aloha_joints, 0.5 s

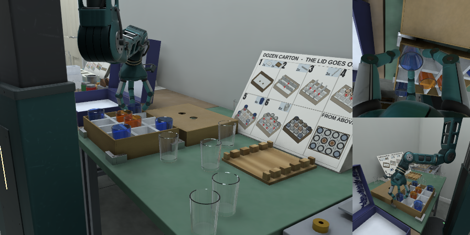R joints -34 -9 106 19 -61 150, 319 201 84, 1 0 -100, -49 -87 -1, 57, tips 0 -37 152, 32 18 152, -32 19 152. Torso joints 827. Base. Camera -367 -672 363, 69 67 -28, 70 -72 0
[-0.599, -0.155, 1.843, 0.331, -1.060, 2.616, 0.39, 0.000, -0.037, 0.152, 0.032, 0.018, 0.152, -0.032, 0.019, 0.152, 0.827, 0.000, 0.000, 0.000]

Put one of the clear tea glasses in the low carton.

[-0.603, -0.154, 1.928, 0.314, -1.140, 2.651, 0.40, 0.000, -0.038, 0.153, 0.033, 0.018, 0.153, -0.032, 0.019, 0.152, 0.827, 0.000, 0.000, 0.000]
